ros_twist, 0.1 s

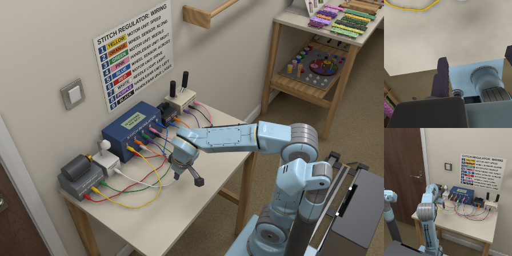R 385 139 990, 23 0 -97, 0 -100 0, 72. Base. Camera -134 749 1939, 44 -59 -67, -80 -59 -1

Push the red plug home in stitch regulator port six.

twist: {linear: {x: 0.000, y: 0.000, z: 0.000}, angular: {x: 0.00, y: 0.00, z: 0.00}}
gripper: {position: 0.072}
cmd_vel: {linear: {x: 0.000, y: 0.000}, angular: {z: 0.00}}
